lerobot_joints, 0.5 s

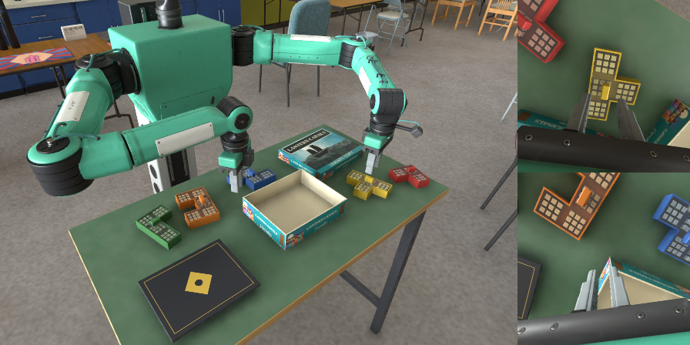R joints 86 32 -86 115 -93 93 50, 488 -79 104, 0 0 -100, -54 84 0, 16. L joints 88 48 -91 89 89 -88 55, 648 308 83, 0 0 -100, 23 -97 0, 36. Torso joints 598. Base. Camera 1099 -500 681, -63 51 -59, 63 78 0
{"right_j1.pos": 86.0, "right_j2.pos": 31.9, "right_j3.pos": -86.0, "right_j4.pos": 115.4, "right_j5.pos": -92.8, "right_j6.pos": 93.1, "right_j7.pos": 50.2, "right_grip.pos": 15, "left_j1.pos": 88.1, "left_j2.pos": 48.3, "left_j3.pos": -90.7, "left_j4.pos": 89.3, "left_j5.pos": 88.6, "left_j6.pos": -87.6, "left_j7.pos": 54.6, "left_grip.pos": 32, "t1.pos": 598.0, "forward.pos": 0.0, "left.pos": 0.0, "turn_left.pos": 0.0}

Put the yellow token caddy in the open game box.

{"right_j1.pos": 84.8, "right_j2.pos": 50.4, "right_j3.pos": -85.3, "right_j4.pos": 128.0, "right_j5.pos": -92.3, "right_j6.pos": 92.6, "right_j7.pos": 8.1, "right_grip.pos": 25, "left_j1.pos": 88.1, "left_j2.pos": 48.2, "left_j3.pos": -90.7, "left_j4.pos": 89.2, "left_j5.pos": 88.6, "left_j6.pos": -87.6, "left_j7.pos": 54.5, "left_grip.pos": 32, "t1.pos": 598.0, "forward.pos": 0.2, "left.pos": 0.1, "turn_left.pos": 0.0}
